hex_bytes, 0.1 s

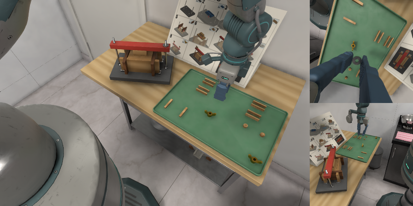R 203 484 412, 5 100 8, 50 -9 86, 24. Camera 1412, -4 80 60, 100 5 0

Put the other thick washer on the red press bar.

8CF8197B97FF80B7E0C0B
